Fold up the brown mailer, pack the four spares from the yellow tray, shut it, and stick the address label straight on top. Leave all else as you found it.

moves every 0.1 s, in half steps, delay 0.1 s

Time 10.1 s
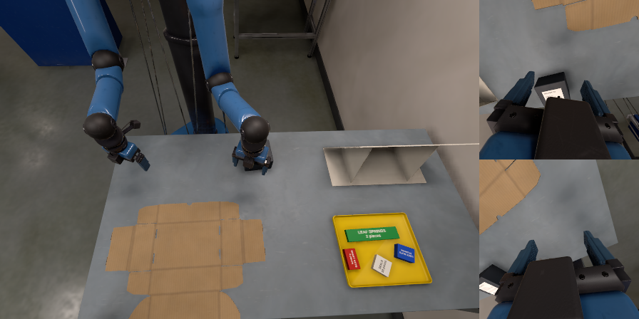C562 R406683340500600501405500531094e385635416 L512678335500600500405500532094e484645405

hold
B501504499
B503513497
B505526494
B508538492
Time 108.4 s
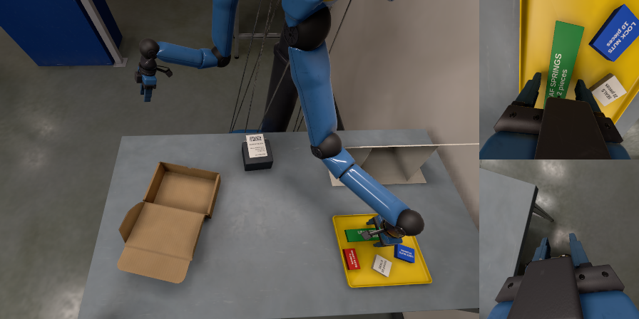C562 R394693430464591480450500587040e481671475 L633719283514599501507500400069e575655346

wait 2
L500498500500500500460
L500498500500500500460
L502500499500500500460
L500500500
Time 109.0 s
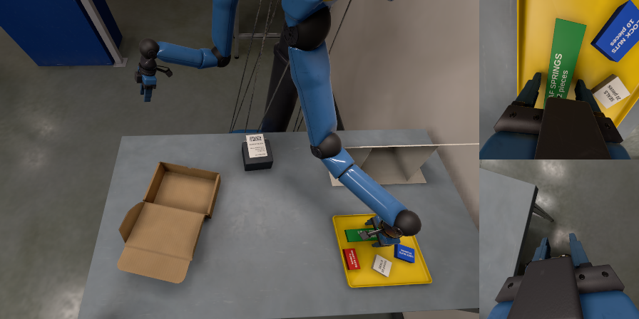C562 R394693430464591480450500587040e481671475 L633719283514599501507500400069e575656346

hold
L500500500500500500460
L500500500500500500460
L500500500500500500490
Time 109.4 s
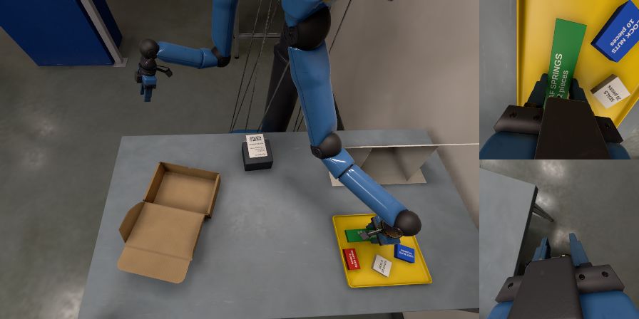C562 R394693430464591480450500587040e481671475 L633719283514599502507501400044e575655346

L500500500500500500490
L500500500500500500490
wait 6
L501486502
L501472502
L500464500
L496460500500504500500
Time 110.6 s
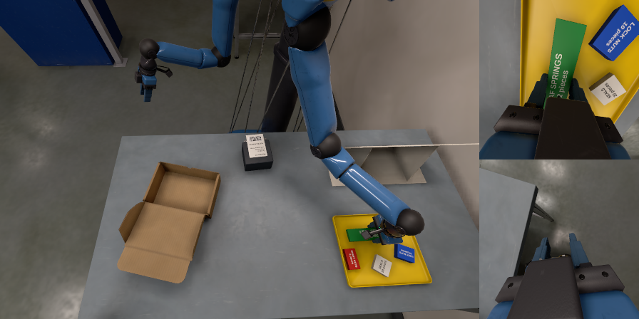C562 R394693430464591480450500587040e481671475 L633715284514599501507500400044e575656346

L470462507500518500500
L439470514501532502500
L411472522503546503500
L393468526504556505500
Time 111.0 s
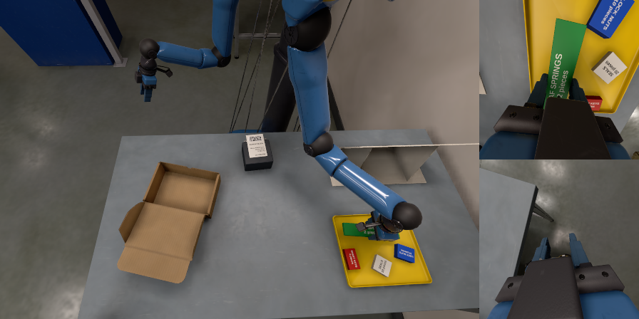C562 R394693430464591480450500587040e481671475 L621707286513599499484501401044e567661352

L383466528505562506500
L380464530504564505500
L381462532498564501500
L383462533492564497500
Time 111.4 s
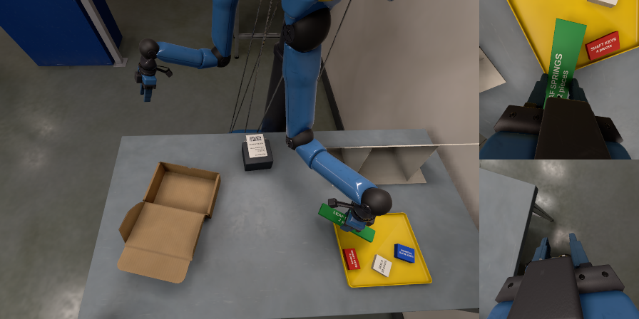C562 R394693430464591480450500587040e481671475 L594699293510599494440501420044e555668363

L383462533489566494500
L381462532486566493500
L379464533487564495500
L379464533487564495500
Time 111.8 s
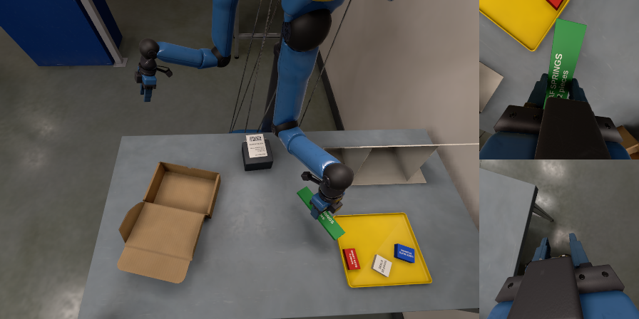C562 R394693430464591480450500587040e481671475 L568691300509597480409500458044e545671380

L378466531488564497500
L378470531490564498500
L378480531493566499500
L376490532497566499500
